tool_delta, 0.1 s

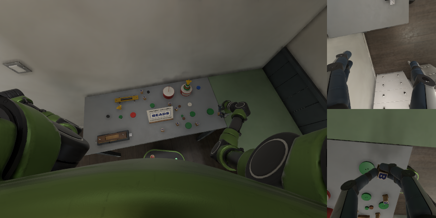R 447 942 365, 0 100 0, 35 0 -94, 8, tips 0 -15 145, 12 4 145, -12 16 147. L -721 767 215, 0 100 0, -8 0 -100, 126, tips 0 75 145, 12 -74 147, -12 -74 147. Base. Camera 1029, 0 92 39, 100 0 0

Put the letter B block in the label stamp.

R467489431500500464492t500504499i500500500m500494498 L500500500500500500500
